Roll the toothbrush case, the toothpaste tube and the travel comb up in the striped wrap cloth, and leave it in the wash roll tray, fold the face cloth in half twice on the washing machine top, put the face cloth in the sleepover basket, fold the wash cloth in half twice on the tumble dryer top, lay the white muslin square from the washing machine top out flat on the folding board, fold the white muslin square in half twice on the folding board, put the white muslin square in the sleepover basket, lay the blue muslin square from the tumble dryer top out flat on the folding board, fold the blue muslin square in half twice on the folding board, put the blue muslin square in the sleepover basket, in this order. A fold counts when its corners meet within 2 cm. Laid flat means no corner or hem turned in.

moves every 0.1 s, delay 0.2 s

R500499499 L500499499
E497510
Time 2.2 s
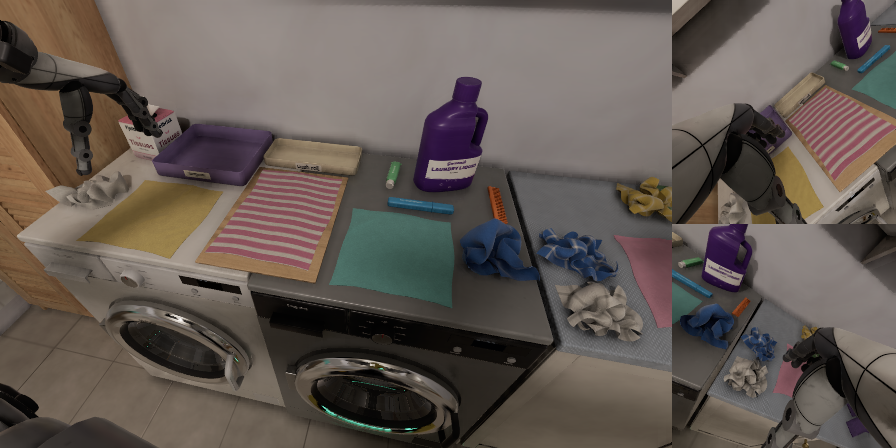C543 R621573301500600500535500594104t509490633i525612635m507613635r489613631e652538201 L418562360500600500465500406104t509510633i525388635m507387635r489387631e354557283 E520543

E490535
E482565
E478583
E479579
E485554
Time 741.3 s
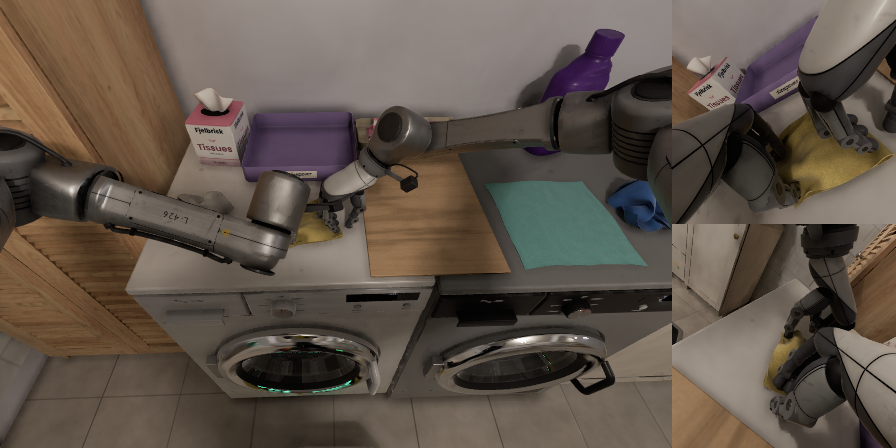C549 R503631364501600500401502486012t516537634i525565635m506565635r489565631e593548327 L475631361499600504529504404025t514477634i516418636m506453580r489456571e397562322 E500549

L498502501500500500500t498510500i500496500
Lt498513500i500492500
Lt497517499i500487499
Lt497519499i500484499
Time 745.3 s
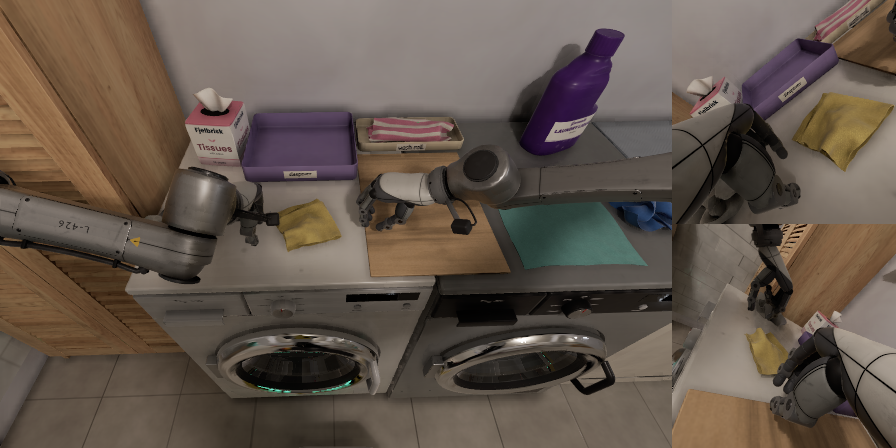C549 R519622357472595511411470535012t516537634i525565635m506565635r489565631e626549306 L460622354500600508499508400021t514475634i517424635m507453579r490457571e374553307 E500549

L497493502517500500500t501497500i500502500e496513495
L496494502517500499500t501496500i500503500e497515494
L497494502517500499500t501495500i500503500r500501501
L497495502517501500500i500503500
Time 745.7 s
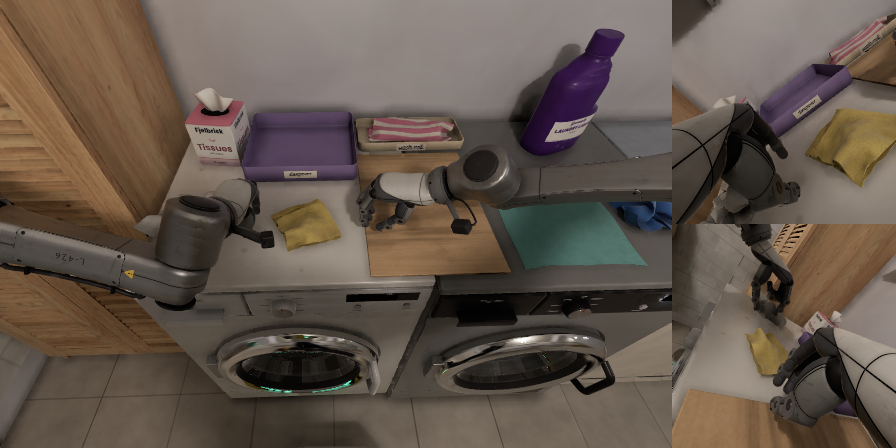C549 R519622357472595511411470535012t516537634i525565635m506565635r489565631e626550306 L459618356501595531498531405020t514474634i517424635m507453580r490456571e373558305 E500549

L498496502517501500500t501497500i500503500
L500499503516500499500t501497500
L501501503516500499500i499503500e505517500
L501501503517500500500t500498500i499503500
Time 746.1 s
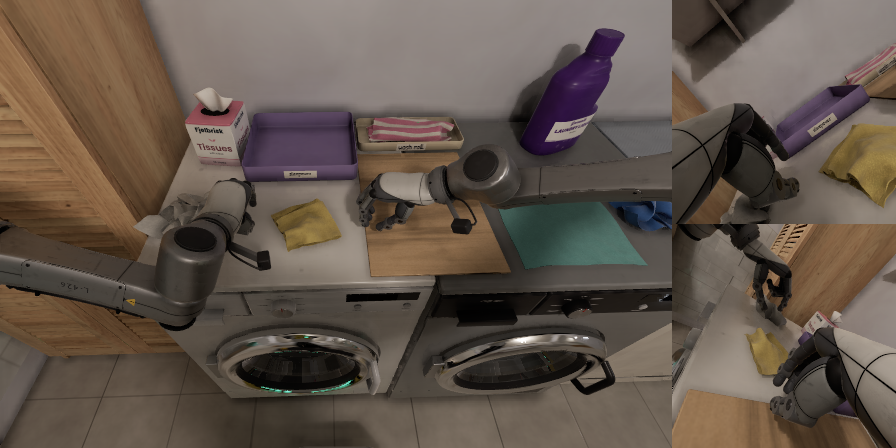C549 R519622357472595511411470535012t516537634i525565635m506565635r489565631e626549306 L458616358502585553498553415012t515469634i517428635m507453581r490457572e372565302 E500549

L501500503517500500500i500503500
L501501502517500499500t500501500i500499500
L500502503517500499500t500495499i500504499m500500499r500500499e509517501
L501502503516500500500t500499500i500501500
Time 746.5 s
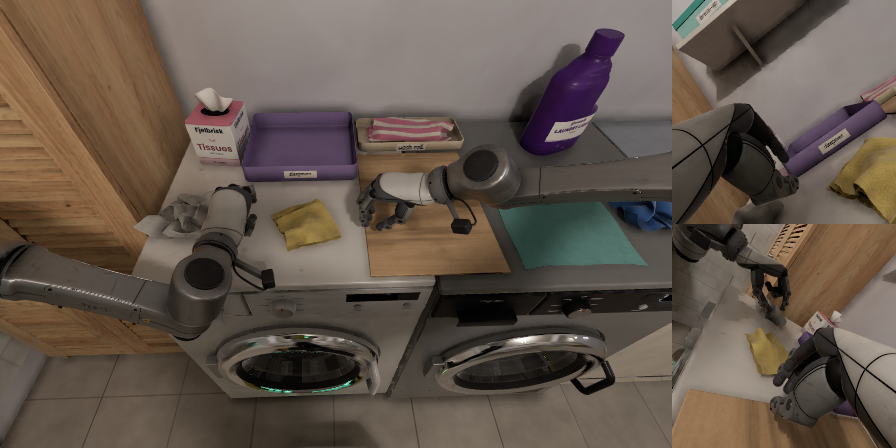C549 R519622357472595511411470535012t516537634i525565635m506565635r489565631e626549306 L458615361502570571498571430008t516467634i516431635m507453581r490457572e373573302 E500549

L501501504516500500500t500498500i500503500
L501501504517500500500t500499501i500502501
L501502503517500499500t500497499i500502499e511515503
L501501502513500499500t500500501i500500501
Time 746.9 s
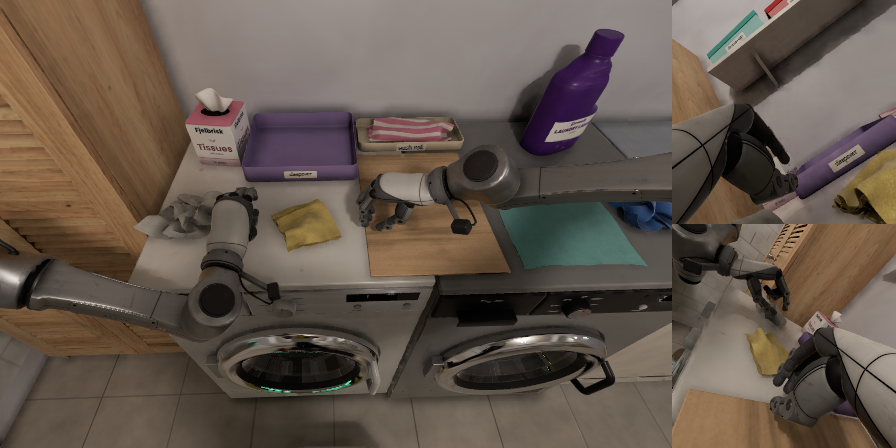C549 R519622357472595511411470535012t516537634i525565635m506565635r489565631e626550306 L459615363502551586499586449006t516465634i517433635m507453580r490457571e377580302 E500549

Lt500501500i500501500
R500499499 Lt500501500
hold
hold
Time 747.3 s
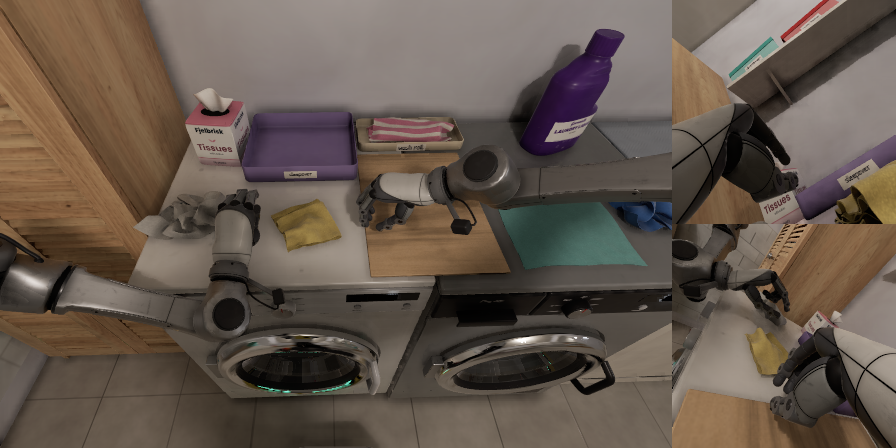C549 R519622357472595511411470535012t516537634i525565635m506565635r489565631e626550306 L459615364503535594500594465004t516464635i517434636m507453580r490457571e380584302 E500549

L500501499
L500503499
L500505499
L500505499
L501505499
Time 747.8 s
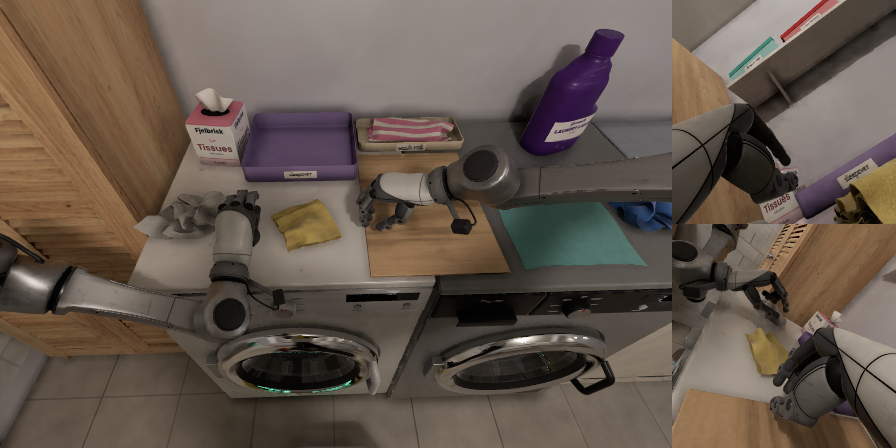C549 R519622358472595511411470535012t516537634i525565635m506565635r489565631e626550306 L459616364503535594500594465003t516464634i517435635m507453580r490457571e380585302 E500549

L501505499
L500505499501500501500
L500505499
L500504498
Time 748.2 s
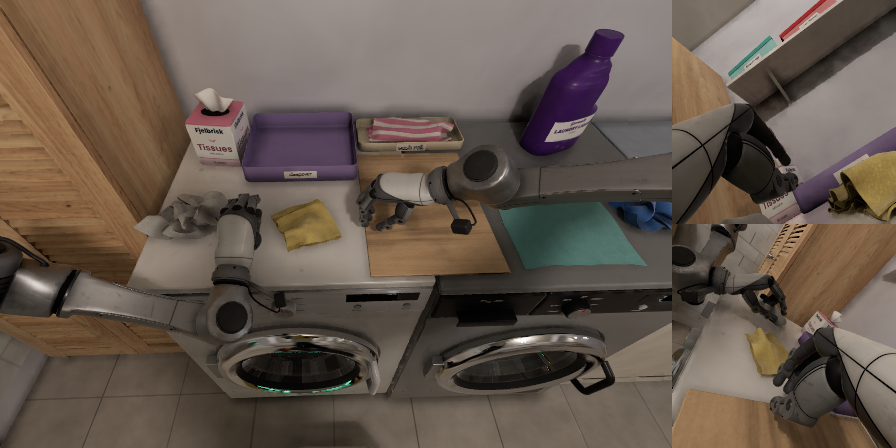C549 R519622358472595511411470535012t516537634i525565635m506565635r489565631e626550306 L459619364503535594500594465003t516464634i517435635m507453580r490457571e381587302 E500549

hold
L500500499
hold
hold
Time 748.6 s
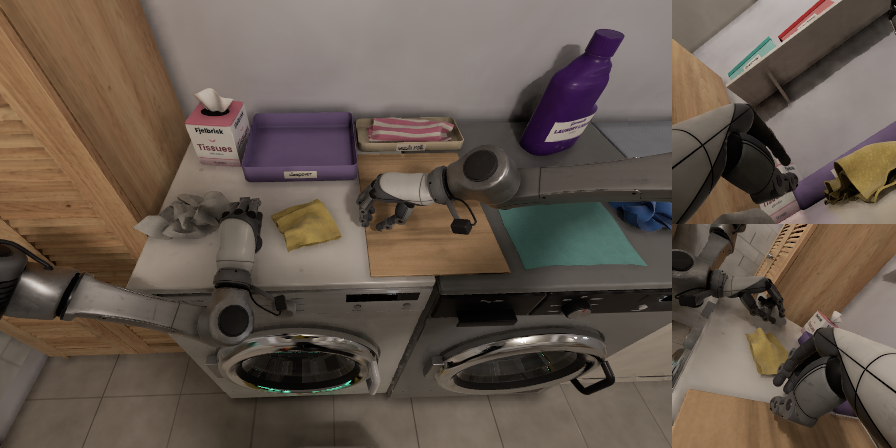C549 R519622358472595511411470535012t516537634i525565635m506565635r489565631e626550306 L459620364502534594499594466003t516464634i517435635m507453580r490457571e381588302 E500549

L498499499499502500500
L495499500498507500500e491485500
L493498501498510500500e486478499
L493498502498511500500e486478498
L493499501498511500500e486479497
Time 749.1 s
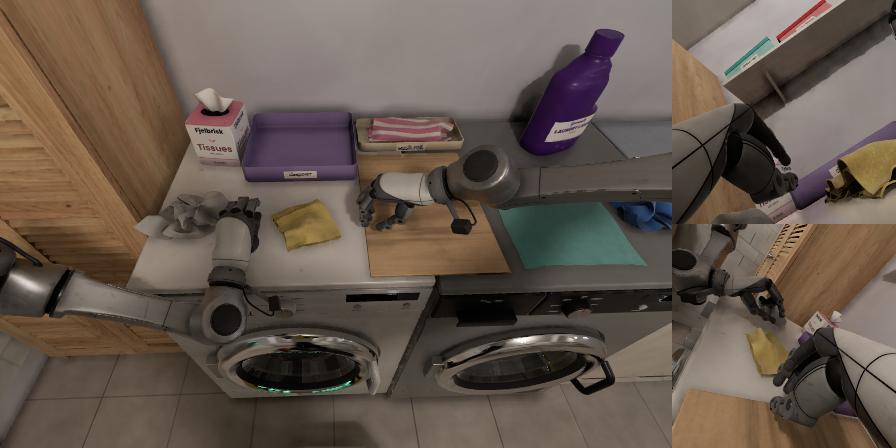C549 R519622358472595511411470535012t516537634i525565635m506565635r489565631e626550306 L458621365508536593496593464003t516464634i517435635m507453580r490457571e379585302 E500549

L493499502498512501500
L493499502498512501500
L492499502498511500500
L492499502498511500500
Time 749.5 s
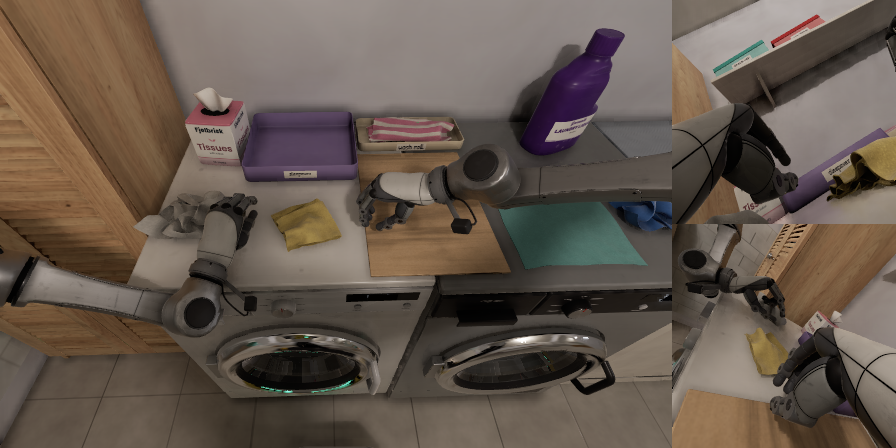C549 R519622358472595511411470535012t516537634i525565635m506565635r489565631e626549306 L456620366523539589490592463003t516464634i517435635m507453580r490457571e373576300 E500549

L492498504498511501500
L491499508499507501500
L499504502499500499500
L499504502499500500500
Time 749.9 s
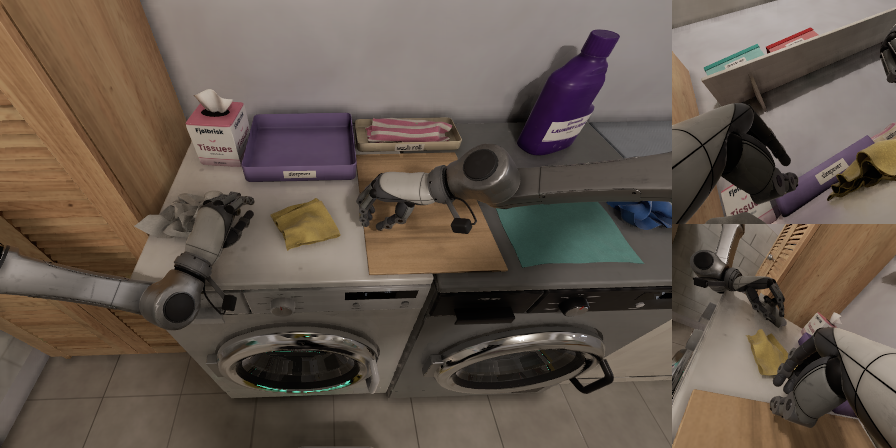C548 R519622359472595512411470535012t516537634i525565635m506565635r489565631e625550308 L454620367533540585485591463003t516464634i517435635m507453580r490457571e369570301 E500549

hold
hold
hold
L498501501
L499499498
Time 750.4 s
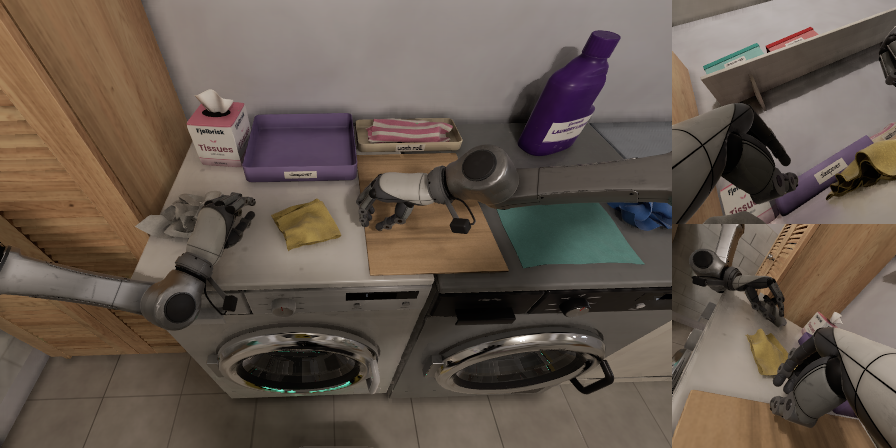C548 R519622359472595512411470535012t516537634i525565635m506565635r489565631e625551309 L455620367534541585485591462003t516464634i517435635m507453580r490457571e369570301 E500549

L499498495
L500496492
hold
hold
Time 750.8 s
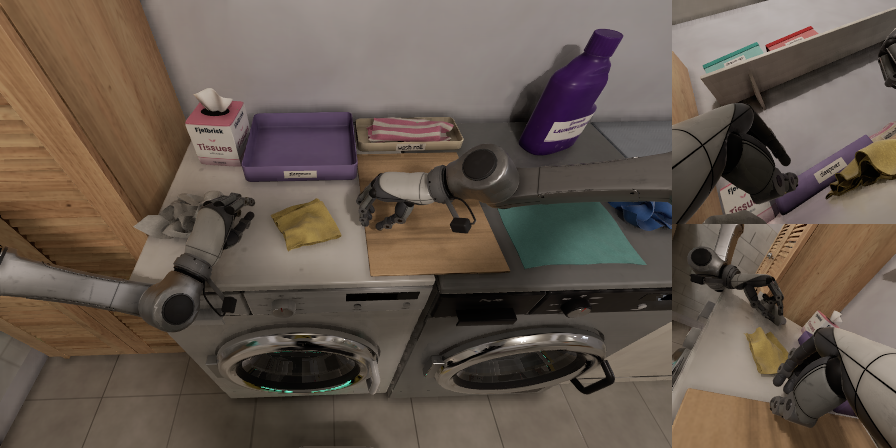C549 R519622358472595511411470535012t516537634i525565635m506565635r489565631e626550307 L455620364534541585485591461003t516464634i517435635m507453580r490457571e369569298 E500549

hold
hold
L501485498494497502500i500499500
L502471497489494504500t500502500i500498500
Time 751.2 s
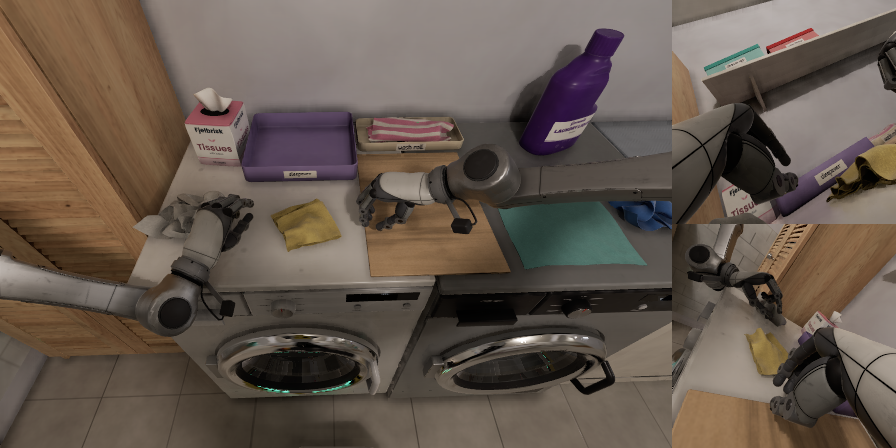C549 R519622358472595511411470535012t516537634i525565635m506565635r489565631e626549306 L455619363534541585485591462003t516464634i517435635m507453580r490457571e368569297 E500549

L504471495487493504500e495475500
L506481495487492503500t500503500i500497500
L509490497486492503500t499503500i499497500
L510496498486491502500
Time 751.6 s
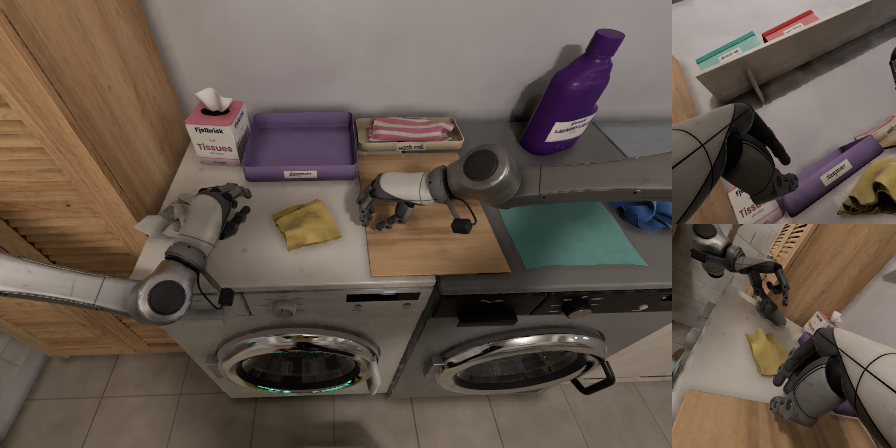C549 R519622358472595511411470535012t516537634i525565635m506565635r489565631e626549306 L455611362526553581485585449005t516465634i517434635m507453580r490457571e366562296 E500549

L511498498487491501500t499503500i499496500
L510499498487491501500i500497500
L510499497487491502500t499504500i500495500e517497519
L510499497487491502500t500502500i500498500
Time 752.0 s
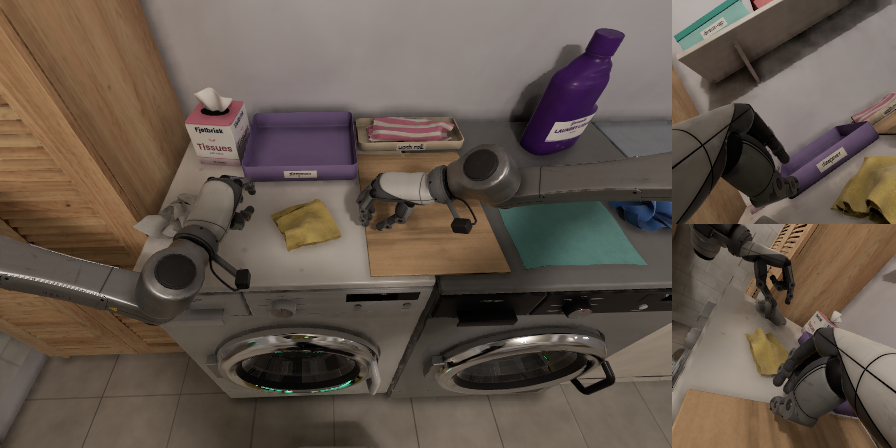C549 R519622358472595511411470535012t516537634i525565635m506565635r489565631e626549306 L459610361515569570490572431010t515468634i516431635m507453580r490457571e369560300 E500549

L511499498486491502500t499504500i499496500
L511499499486491502500t500502500i500498500
L510499498487491502500t499505500i500495500
L509500498487491502500t500502500i500498500e520493518
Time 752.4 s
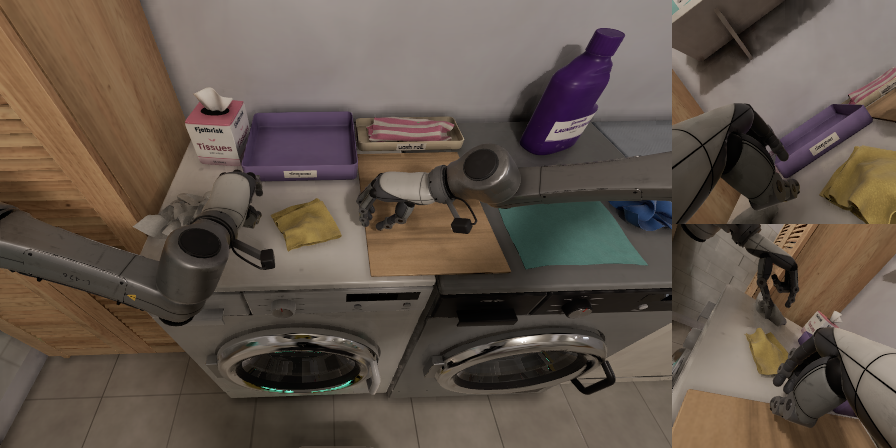C549 R519622358472595511411470535012t516537634i525565635m506565635r489565631e626549306 L462610360505583556498556417015t515472634i516427635m507453580r490457571e375558307 E500549

L510502499486491501500t499504500i500496500e522492518
L511504499486492499500t500502500i500498500
L512505500486492498500t499505500i500495500
L511506500486493498500t500502500i500498500
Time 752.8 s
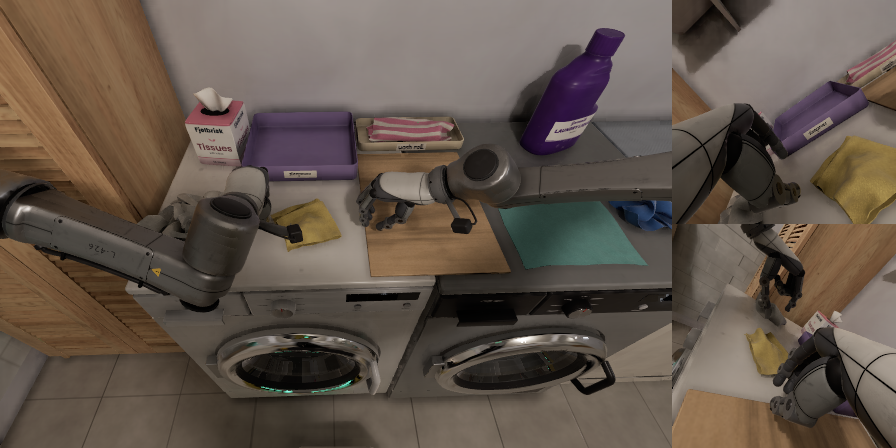C549 R519622358472595511411470535012t516537634i525565635m506565635r489565631e626549306 L466612359497592539509539408021t514476634i516423635m507453580r490457571e384556315 E500549

L511507500486493498500t499504500i499496500
L511508500485493497500t500502500i500499500
L511508500485493497500t499505500i500496500e515497509
L510507501487493497500t499507500i500493500
